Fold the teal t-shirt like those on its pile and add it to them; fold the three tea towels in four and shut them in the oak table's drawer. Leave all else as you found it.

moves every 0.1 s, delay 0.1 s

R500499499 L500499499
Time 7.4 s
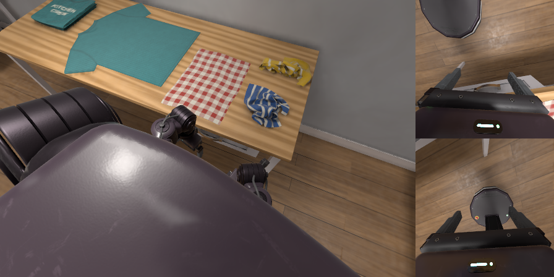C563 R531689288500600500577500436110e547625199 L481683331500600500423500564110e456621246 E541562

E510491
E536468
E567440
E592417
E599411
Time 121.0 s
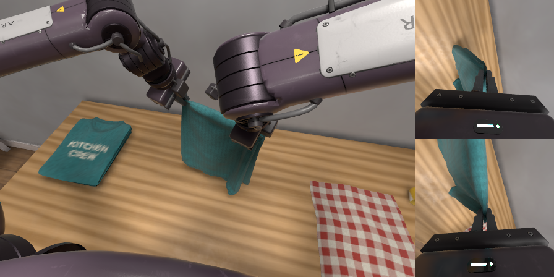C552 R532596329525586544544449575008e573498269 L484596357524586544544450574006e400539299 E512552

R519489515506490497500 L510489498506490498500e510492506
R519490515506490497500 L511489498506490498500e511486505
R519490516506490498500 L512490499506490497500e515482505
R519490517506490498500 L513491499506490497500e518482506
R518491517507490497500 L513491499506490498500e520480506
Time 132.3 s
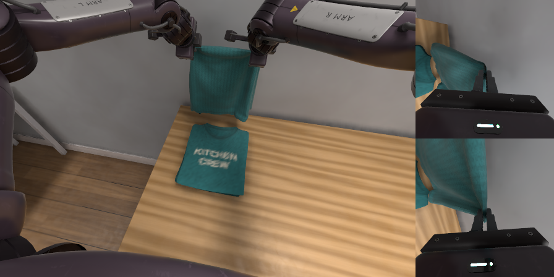C552 R541588408514562577511422561008e569527290 L487588418514563577511422561006e425532310 E512552

hold
hold
hold
hold
hold
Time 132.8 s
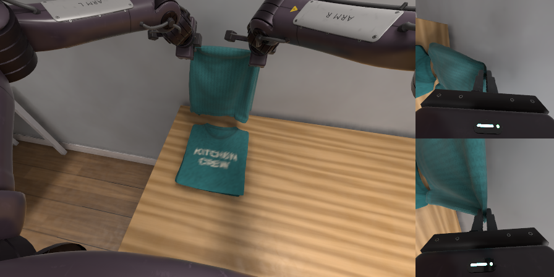C552 R541588408514562577511422561008e569527290 L487588418514563577511422561006e425532310 E512552

hold
hold
hold
R502500501 L501500502
R502502506 L502502507
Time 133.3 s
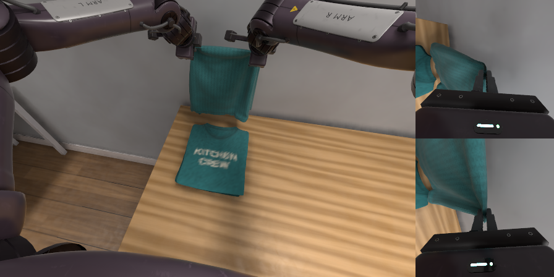C552 R541588409514562577511422561008e569528291 L487588419514562577511422561006e425532311 E512552

R503506511 L504506511
R504510513 L504509513501500499500
R502515507e492522507 L503515507
R501518498e500519505 L500518498
R500517487500500500500e507511502 L499517488
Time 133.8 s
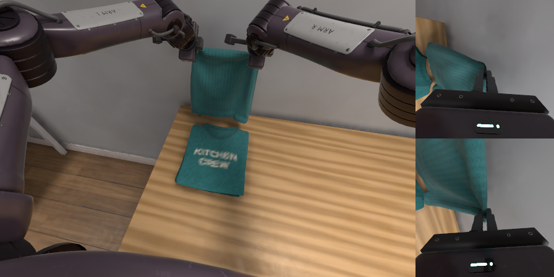C552 R542595413514562577511422561008e566535293 L488595423514562577511422561006e429537312 E512552

R498514480e509503500 L497514480500500500500
R497512475499500500500e510499498 L496511475
R496511473 L496511474499500500500
R496511474499500500500 L496512475
R497513476498500500500 L496513477498500501500e494500498
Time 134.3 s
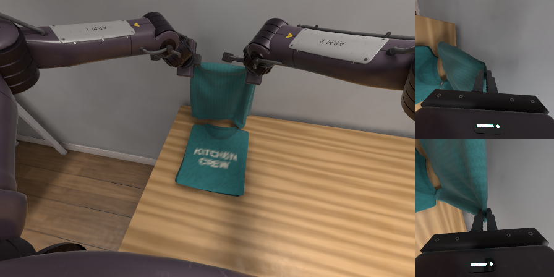C552 R540603402514564576511423563008e574534292 L486603412514563576511422562006e420538310 E512552

R498514478 L497514478
R497515478498500501500 L498514478498500500500
R497516477 L497516477
R497515477498500500500 L496515478498500501500
R497516478498500500500 L496515478498500501500
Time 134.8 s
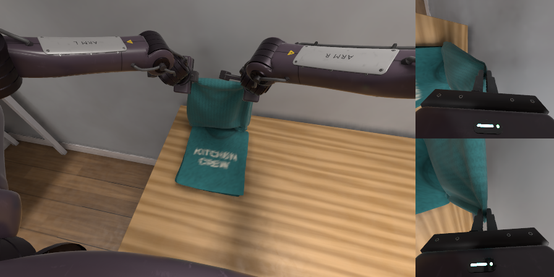C552 R538611391513566574512425565008e578534291 L484611401514566574511425565006e415539308 E512552

R497516479498500501500 L497515479498500500500
R498517479498500500500e501503500 L497516479498499500500
R497516479498500500500 L497517479498499501500
R496516479498500500500 L497517480498500501500e499504500
R498517480498500501500 L497517480498500500500e499503500
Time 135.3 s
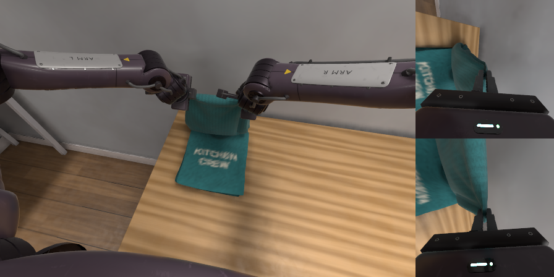C552 R536620380513569571512428568008e580536291 L482621390513569571512428568006e411542307 E512552

R498516482498500501500 L498515482498500500500
R498513485 L498513485
R499509489499500500500 L499509489
R500505493 L499505492
R500502495
